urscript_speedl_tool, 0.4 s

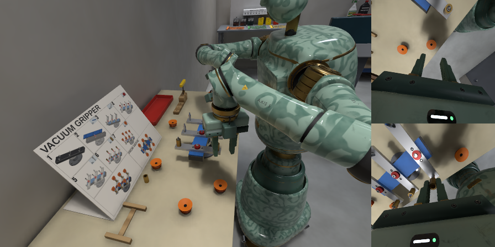R 126 422 712, -1 100 1, 63 0 77, 17. L 82 384 427, 0 100 1, 99 0 13, 38. Base. Camera 566, -4 55 83, 100 7 0

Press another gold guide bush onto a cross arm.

speedl(in_tool([-0.002, 0.001, 0.058, 0.00, 0.00, 0.00]), a=5) # right
rq_move(255) # right
speedl(in_tool([0.000, 0.000, 0.000, 0.00, 0.00, 0.00]), a=5) # left
rq_move(167) # left
set_base([0.000, 0.000, 0.000])
